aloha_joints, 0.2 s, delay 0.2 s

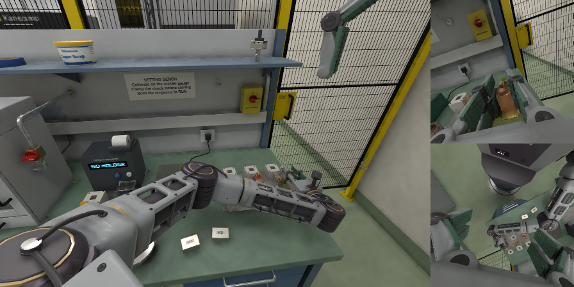R joints 137 17 -81 86 -44 112 -98, 352 27 610, 0 0 -100, 0 100 0, 112. L joints 69 17 -93 74 -7 -102 -75, 751 172 152, 71 70 -13, 70 -71 -1, 24. Torso joints 405. Camera 101 56 653, 67 52 -52, 61 -79 0
[1.199, 0.299, -1.616, 1.297, -0.118, -1.779, -1.303, 0.22, 2.391, 0.300, -1.409, 1.507, -0.760, 1.947, -1.706, 1.00, 0.405]

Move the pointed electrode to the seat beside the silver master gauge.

[1.187, 0.294, -1.620, 1.284, -0.127, -1.775, -1.293, 0.00, 2.392, 0.301, -1.409, 1.509, -0.760, 1.947, -1.704, 1.00, 0.405]
